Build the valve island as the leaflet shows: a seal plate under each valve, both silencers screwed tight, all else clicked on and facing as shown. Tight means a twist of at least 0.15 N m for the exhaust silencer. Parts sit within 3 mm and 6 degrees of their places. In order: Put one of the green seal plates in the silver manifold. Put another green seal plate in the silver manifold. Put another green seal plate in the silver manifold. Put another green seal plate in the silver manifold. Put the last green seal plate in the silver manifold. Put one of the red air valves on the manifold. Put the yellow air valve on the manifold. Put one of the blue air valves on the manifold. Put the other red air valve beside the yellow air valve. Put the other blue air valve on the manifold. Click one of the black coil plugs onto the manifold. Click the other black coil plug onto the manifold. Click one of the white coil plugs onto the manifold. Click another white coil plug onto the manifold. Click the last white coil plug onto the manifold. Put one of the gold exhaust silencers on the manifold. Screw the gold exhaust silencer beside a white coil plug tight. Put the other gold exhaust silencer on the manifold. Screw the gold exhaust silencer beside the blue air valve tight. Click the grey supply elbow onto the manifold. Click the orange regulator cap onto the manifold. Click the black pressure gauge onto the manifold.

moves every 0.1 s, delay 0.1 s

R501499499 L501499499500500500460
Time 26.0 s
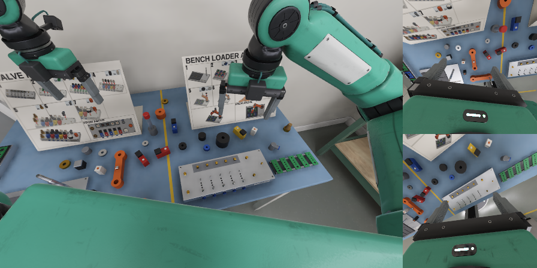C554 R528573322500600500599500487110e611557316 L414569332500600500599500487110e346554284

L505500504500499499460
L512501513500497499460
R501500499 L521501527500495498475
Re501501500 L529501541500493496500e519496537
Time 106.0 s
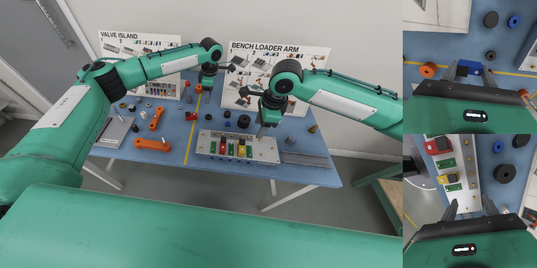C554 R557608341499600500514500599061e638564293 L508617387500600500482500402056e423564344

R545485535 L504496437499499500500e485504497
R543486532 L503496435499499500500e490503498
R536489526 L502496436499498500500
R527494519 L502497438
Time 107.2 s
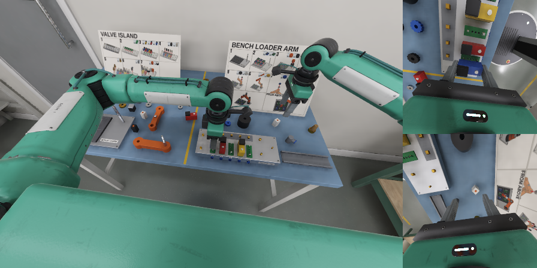C554 R583606360499600500514500599061e641563288 L511619329500600499486499401056e419569343

L499504499e499501500
R499499499
hold
hold
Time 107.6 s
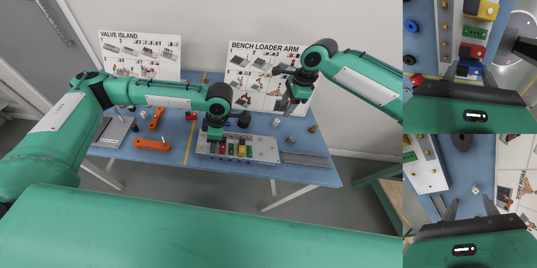C554 R583606360499600500514500599061e641563288 L511621329500600499486499401056e419569343

hold
hold
L500500500500499500500
hold
L500502500
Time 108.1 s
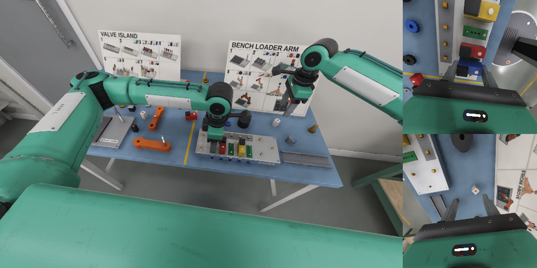C554 R583606360499600500514500599061e641563288 L511621329500600499487499401056e420570343

L500503500
L500504500
L499504499
L499505499
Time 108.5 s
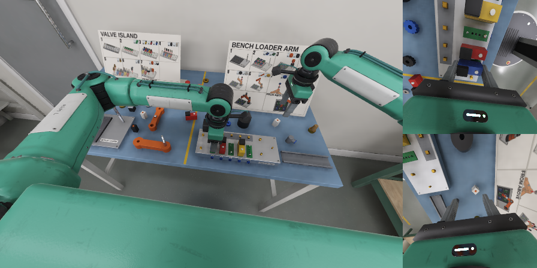C554 R583606360499600500514500599061e641563288 L512622329500600499487499401056e420570343

L499508499
L499508500
L499508500
L499510500
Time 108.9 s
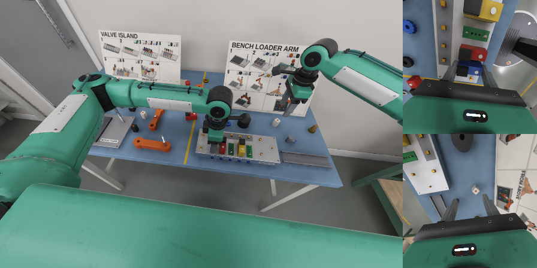C553 R583606361499600500514500599061e641563289 L512624330500600499486499401056e420572343

L499511500
R499499500 L499510500
L499499500
hold
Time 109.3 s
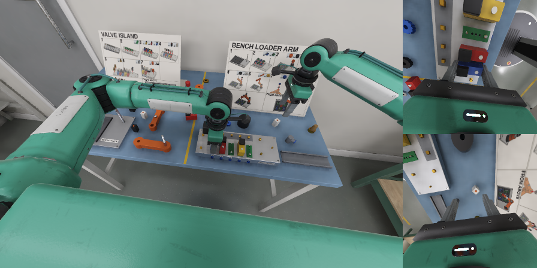C553 R583606361499600500514500599061e641563289 L512625330500600499486499401056e420572343

hold
R499498498
hold
hold
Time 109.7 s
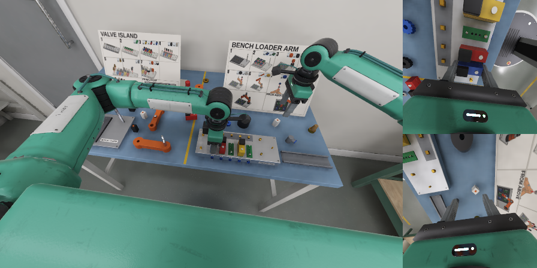C554 R583606360499600500514500599061e641563288 L512625329500600499486499401056e420572342

L499498500
hold
L499497500
hold
hold
L499499499
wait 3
L499499499500500500514
L499499499500500500505
L499498499
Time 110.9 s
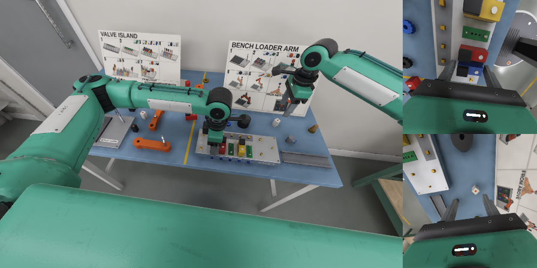C554 R583606360499600500514500599061e641563288 L512625329500600499486499401062e420572342

hold
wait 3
L499499499
L499494499
L499483499
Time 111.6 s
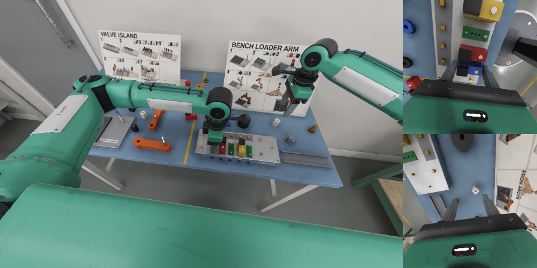C554 R583606360499600500514500599061e641563288 L512625329500600499486499401061e420572342

L499473500501498500500
L498468503500495500500
L494472510500488500509
L487485522500476500500
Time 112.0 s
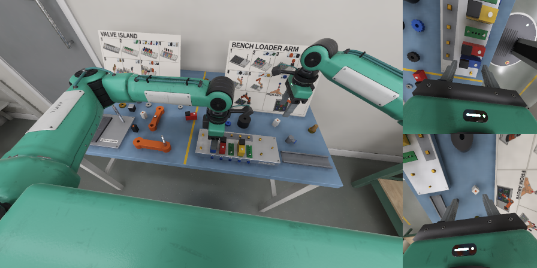C554 R583606360499600500514500599061e641563288 L511614330500600499492499400062e419566343

L481498533500464500500
L477503540500455500500
L476504543500451500500e478501494
L476505544500449500500e480501494
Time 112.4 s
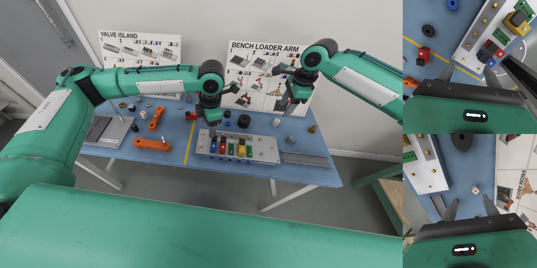C554 R583606360499600500514500599061e641563288 L505612343500600499538499407070e412566341

L476506544501449500500e482503494
L476506544501449500500e487505495
L477505542501452500500e490504496
L479505536500457500500e493503497
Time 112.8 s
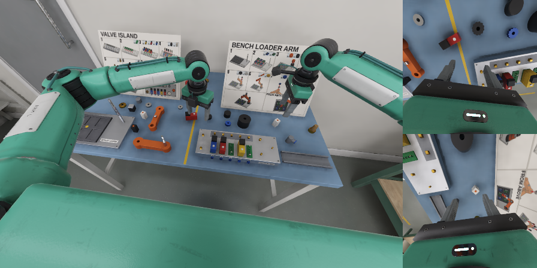C554 R583606360499600500514500599061e642563288 L493615364500600499595499468070e403567338

L483508527500466500500
L489514517501479500500
L494516508501490500500
L497513502
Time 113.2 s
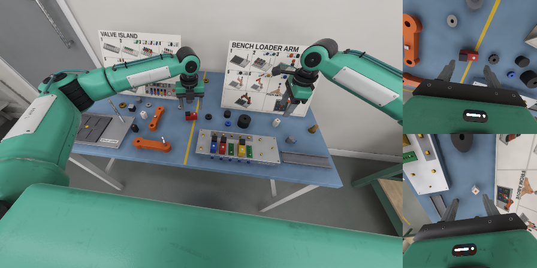C554 R583606360499600500514500599061e642563288 L487620375500600500600500510070e402570337

L499508499
L500503499
hold
hold
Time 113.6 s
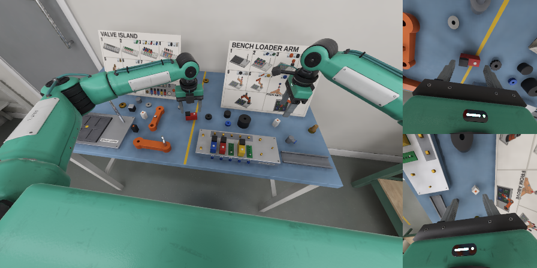C554 R583606360499600500514500599061e642563288 L487623375500600500599500511070e402571337

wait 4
L500499499
hold
L500499499500499500500
hold
L499502499
L498510499
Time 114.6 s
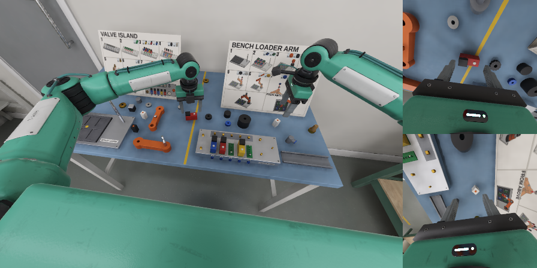C554 R583606360499600500514500599061e642563288 L487623375500600500599500512070e402571337

L498517499
L499519499
L499517499
L499512499
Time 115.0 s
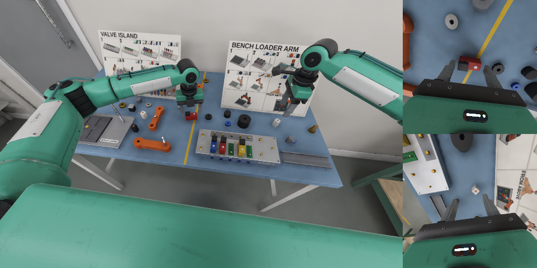C554 R583606360499600500514500599061e642563288 L487630375500600500599500512070e402575336

L499506499
L499502499
hold
L499499499500500500475
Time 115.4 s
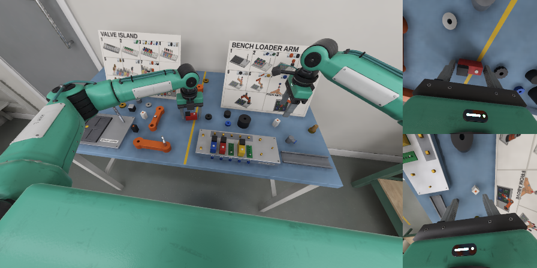C554 R583606360499600500514500599061e642563288 L487633375500600500599500512070e402576336

hold
L500499500
hold
hold
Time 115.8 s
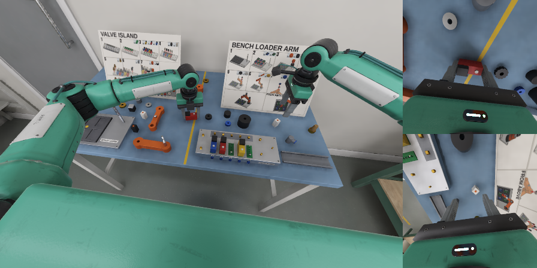C554 R583606360499600500514500599061e642563288 L487633375500600500599500512056e402576336

hold
L499489498
L501477496500502500500e500487503
L509465490500509500500
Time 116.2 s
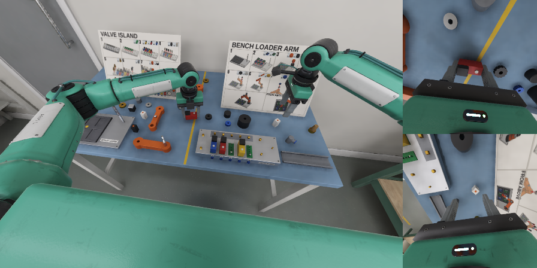C554 R583606360499600500514500599061e642563288 L487629375501600500599499511056e402574336

L520461482500517500500
L533469472500528500500
L542480463500537500500
L547486459500541500500
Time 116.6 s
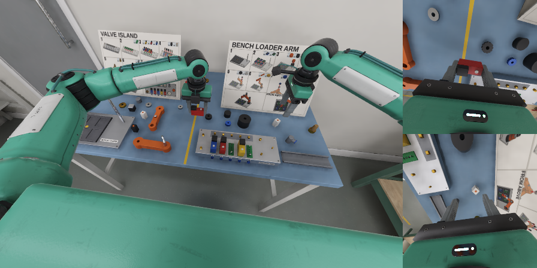C554 R583606360499600500514500599061e642563288 L500616364500600500596500472056e410568340

L549487457500542500500e543492511
L550488456500543500500e544492509
L548488458500543500500e547493507
L548487457500543500500e549492505
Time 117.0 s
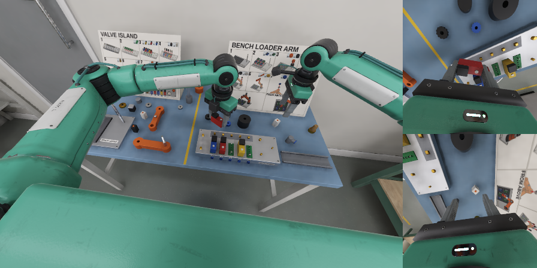C554 R583607360499600500514500599061e641563288 L521612346500600500561500420056e429565344

L548487456500542500500
L546488458500541499500
L542494462499538499500
L530508471500528499500
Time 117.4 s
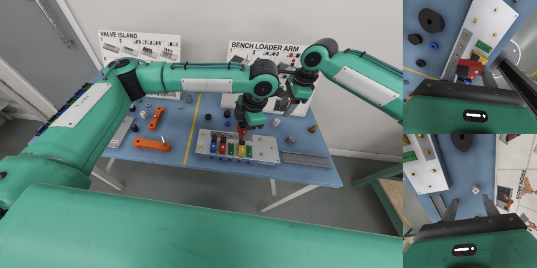C554 R583606360499600500514500599061e641563288 L541607329500600500504500400056e450562344

L519521481500518500500
L508527491500509500500
L502525497500504499500
L499518499500501499500
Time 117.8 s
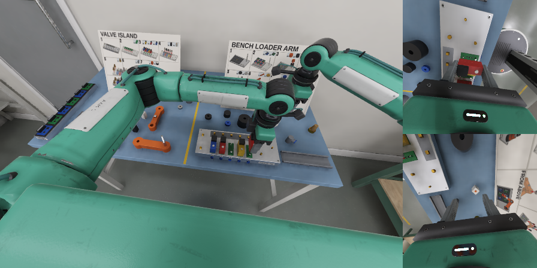C554 R583606360499600500514500599061e641563288 L546616324499600500487500401056e456566343

L499511499
hold
L499501499
hold
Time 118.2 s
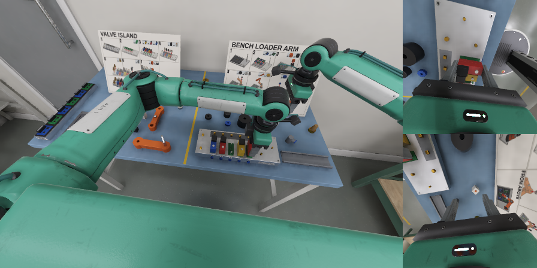C554 R583606360499600500514500599061e641563288 L546621324500600500486500401056e455569343

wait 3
L499499500
L499500501
L499502501
L499504500
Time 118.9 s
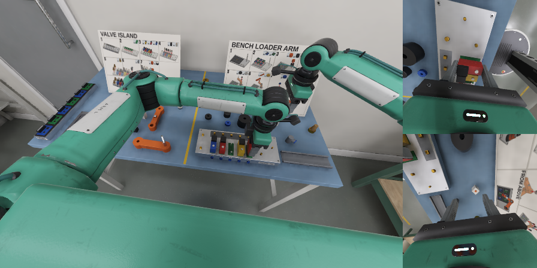C554 R583606360499600500514500599061e641563288 L546621324500600500486499401056e455570343

L499505499
L499505499
L499507499
L499507500
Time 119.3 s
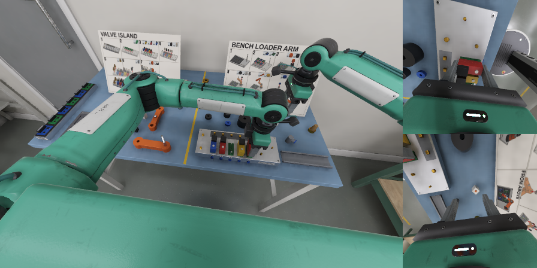C554 R583606360499600500514500599061e641563289 L547623325500600500486500401056e455571343

L499507500
L499508500
L499509501
L499509501e499501500
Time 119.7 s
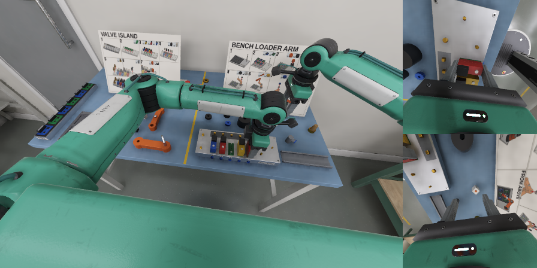C553 R583606361499600500514500599061e641563289 L547625325500600500486500401056e456572343

L499499500e500501500
hold
hold
hold
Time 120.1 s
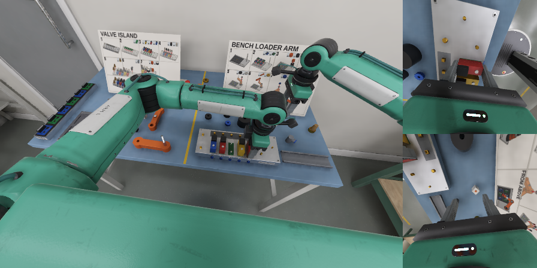C554 R583606361499600500514500599061e641563289 L546625324500600500486499401056e455572342

hold
hold
L499498501
hold
hold
L499499499
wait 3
R499489498 L499499500500500500514
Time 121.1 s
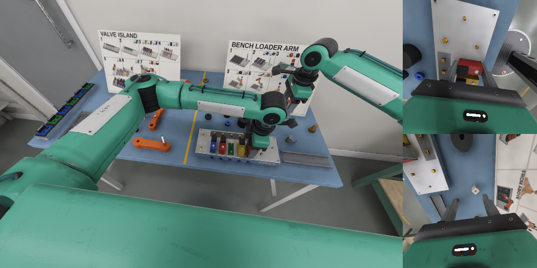C554 R583606360499600500514500599061e641563288 L547625324500600499486499401056e455572342

R499478498 L499498501500500500505
R499474499
R499479499 L499498499
R499492499
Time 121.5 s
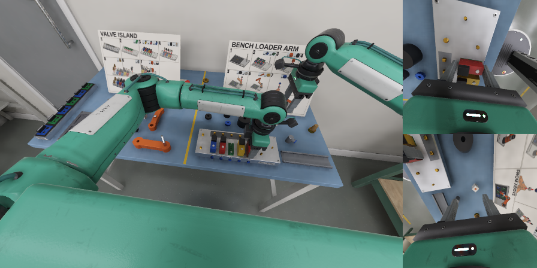C554 R583598360499600500514500599061e641560289 L547624325500600499486499401061e455572342

R499506499 L500497499
R499511499 L499488500
R499508500 L498478500
R499503499 L494469500
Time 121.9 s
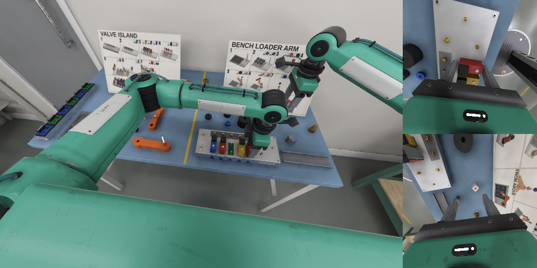C554 R583600360499600500514500599061e641561289 L547621325500600499486499401061e455569343

R499501499 L487465500
L472471501
L460480501
L458486501
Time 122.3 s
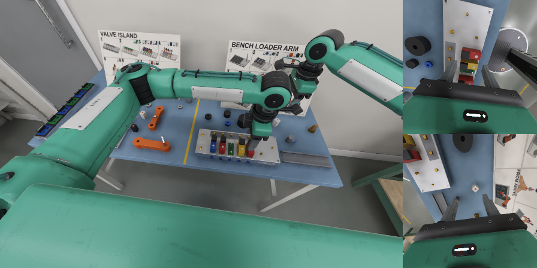C554 R583601360499600500514500599061e641561289 L538609325500600500486500401061e446564345

L463491501
L474502500
L485511499e484503500
L493512499e494505499
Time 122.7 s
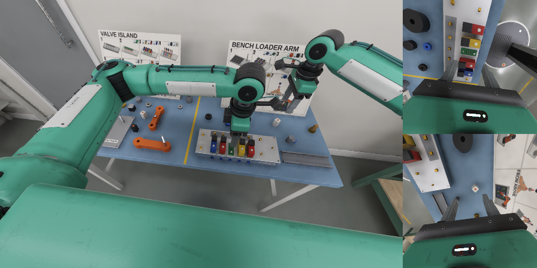C554 R583601360499600500514500599061e641562289 L526607326500600499486500401061e435564345

L497508499e498506499
L499504499e498502500
Le500501500
hold
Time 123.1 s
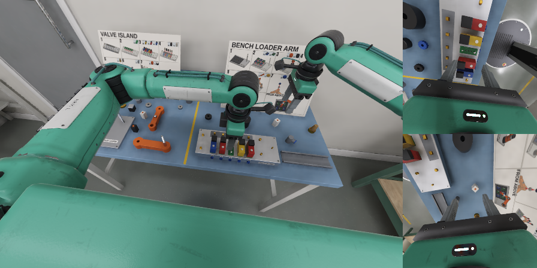C554 R583601360499600500514500599061e641561289 L525611326500600499486499401061e434565345

hold
R499498499
R499495499 L499496499
R499490499e499490502 L499490499e500492500
R499484499e499483502 L499484499e499485500
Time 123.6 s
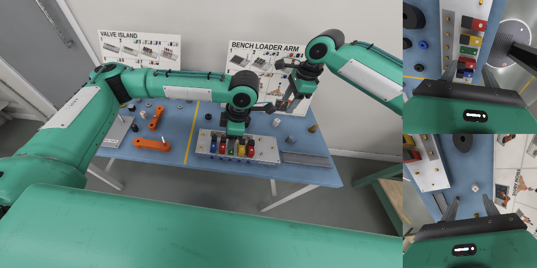C554 R583600360499600500514500599061e641560289 L525610326500600499486499401061e434564345

R499478499e499480502 L499478499e500481500
R498477498e498482502 L498477499e500481500
R498477499e498481502 L499477499e500480500
R499477499e498479502 L499477499e500479500
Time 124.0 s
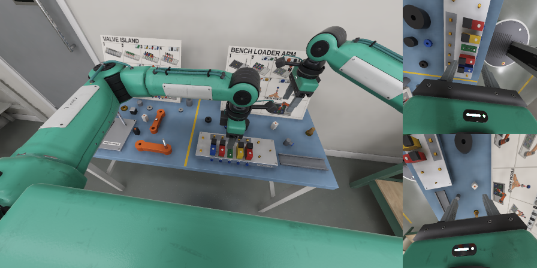C554 R583599360499600500514500599061e641559289 L524609326500600499486499401061e434563345

R499477499e499479502 L499478499e500479500
R499481499e499482502 L499482499e500482500
R499484499e499485502 L499485499e499485499
R499480499e498482502 L499480499e500483500
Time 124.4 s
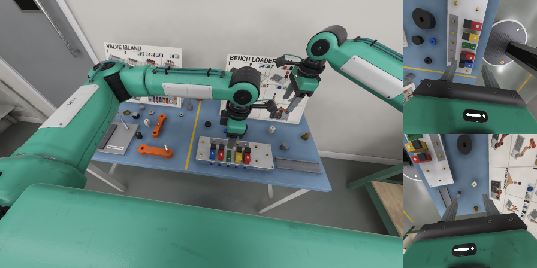C554 R583599360499600500514500599061e641559289 L525609326500600499486499401061e434563345

R499479499e498481502 L499478499e500481500
R499479499e498481502 L498479499e500481500
R499480499e499482502 L498481499e499481499
R499478499e499480502 L499480499e499480499
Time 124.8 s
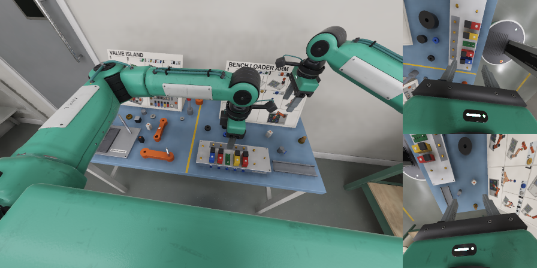C554 R583599360499600500514500599061e641559289 L524609326500600499486499401061e434563345

R498477499e499478502 L499477499e500478499
R498476499e499477502 L499476499e500478500
R499479499e499480502 L499479499e500481500
R499481499e499483502 L499482499e500483499
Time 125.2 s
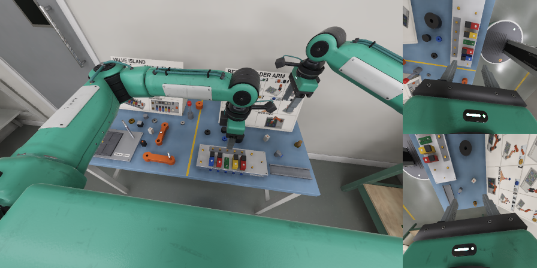C554 R583599360499600500514500599061e641559289 L524609326500600499486499401061e434563345

R499484499e499483501 L499484499e499483499
R499488499e499485501 L499488499e500487499
R499494499
hold
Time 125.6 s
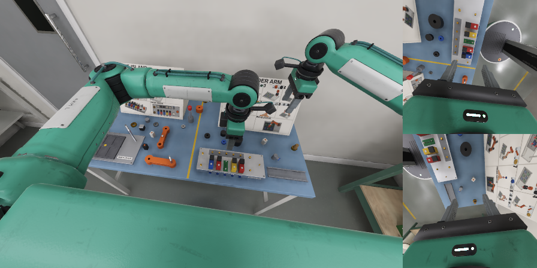C554 R583601360499600500514500599061e641561288 L525611326500600499486499401061e434566345

hold
hold
hold
hold
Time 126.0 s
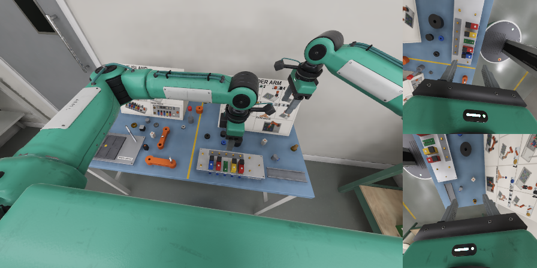C554 R583601360499600500514500599061e641561288 L525611326500600499486499401061e434566344

B503495507
B508486519
L500499501 B515475534
R502501501 B522466547
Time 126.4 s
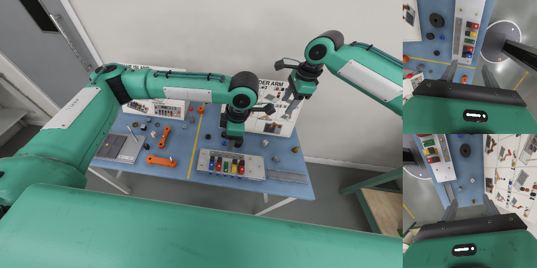C553 R584601361499600501514500599061e643561293 L525611326500600500486500401061e435566345

B527458558
B531452566
B534449572
B535448574
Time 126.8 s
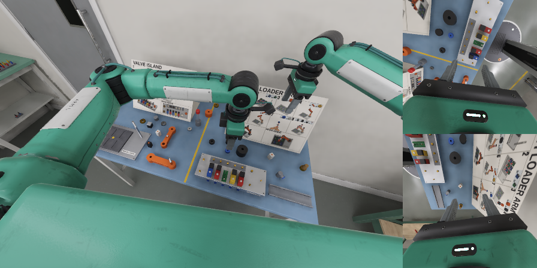C554 R583601361499600500514500599061e642561294 L525611326500600499486499401061e434566345

B534449572
B532452568
B529457561
B523465550
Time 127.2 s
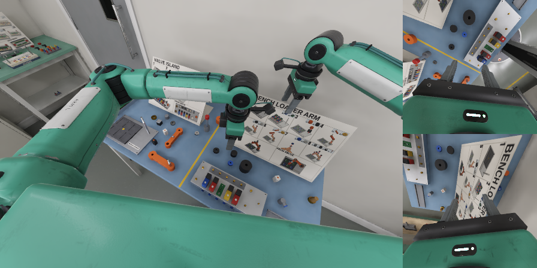C554 R583601360499600500514500599061e641561292 L524611326500600499486499401061e433566344

B517474537
B510484522
hold
hold
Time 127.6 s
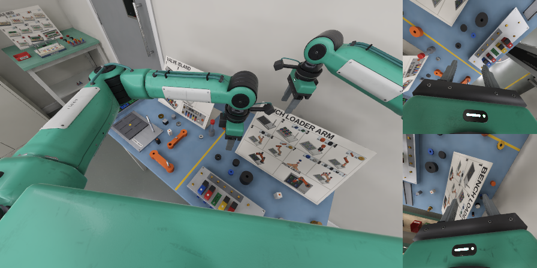C554 R582601360499600500514500599061e640561288 L524611325500600499486499401061e433566344

hold
hold
hold
hold
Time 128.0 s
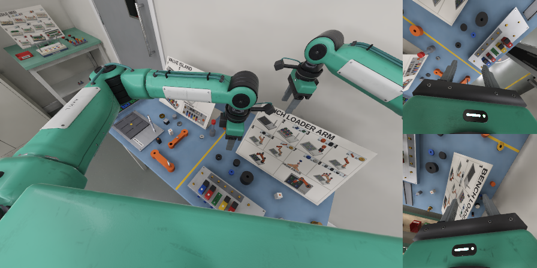C554 R583601360499600500514500599061e642561289 L525611326500600499486499401061e435566345

hold
hold
hold
hold
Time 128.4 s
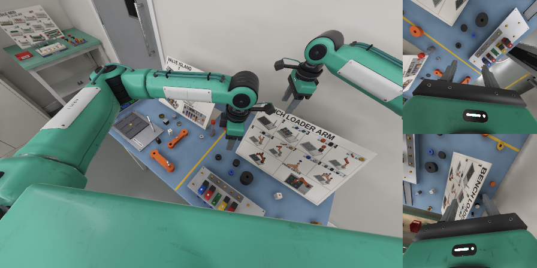C554 R583601360499600500514500599061e641561288 L524611326500600499486499401061e434566345

hold
Re501485500
Re502473500
Re501469499 Le499501500
